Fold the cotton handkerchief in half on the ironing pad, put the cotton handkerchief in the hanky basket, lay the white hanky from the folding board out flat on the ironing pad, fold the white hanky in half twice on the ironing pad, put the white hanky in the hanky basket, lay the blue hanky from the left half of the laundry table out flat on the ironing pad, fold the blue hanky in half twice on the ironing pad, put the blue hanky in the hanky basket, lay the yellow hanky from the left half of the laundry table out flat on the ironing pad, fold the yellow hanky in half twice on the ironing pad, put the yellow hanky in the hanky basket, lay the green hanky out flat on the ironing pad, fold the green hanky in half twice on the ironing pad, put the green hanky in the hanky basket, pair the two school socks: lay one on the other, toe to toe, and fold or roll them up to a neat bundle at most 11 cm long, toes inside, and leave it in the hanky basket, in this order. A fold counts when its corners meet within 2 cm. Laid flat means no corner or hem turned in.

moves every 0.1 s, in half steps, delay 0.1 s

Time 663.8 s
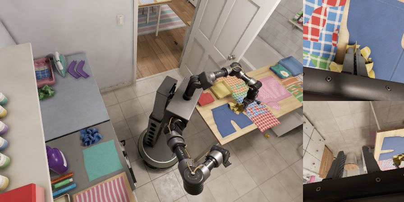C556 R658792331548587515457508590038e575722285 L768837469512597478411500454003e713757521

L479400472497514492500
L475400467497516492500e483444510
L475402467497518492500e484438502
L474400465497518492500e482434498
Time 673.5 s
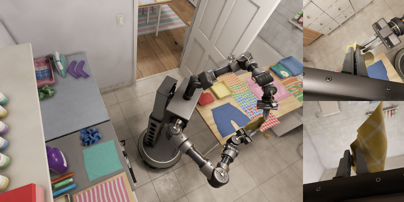C556 R724778381590507543457500590012e627763296 L721738385522581445413541527003e695699482

hold
R500500500500500500497
hold
hold
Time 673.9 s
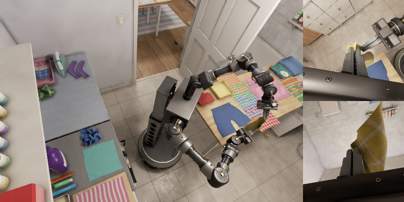C556 R724778381590507543457500590002e627763296 L721738385522581445413541527003e695699482

hold
R498498500500500500497
hold
hold
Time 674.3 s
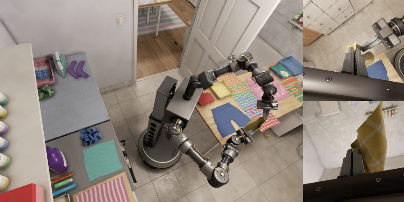C556 R724778381590507543457500590002e627763296 L721738385522581445413541527003e695699482

R500500500500500500504
hold
hold
hold
hold
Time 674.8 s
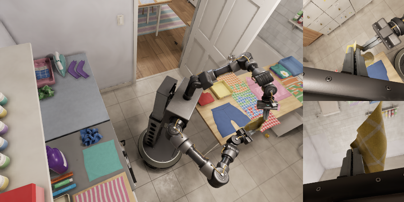C556 R724778381590507543457500590002e627763296 L721738385522581445413541527003e695699482

hold
hold
R498492498496498504500 L503508506496502502500
R494482495489496509500e494444499 L508516515494504503500
R493470493484494514500e488414501 L514524524489504507500
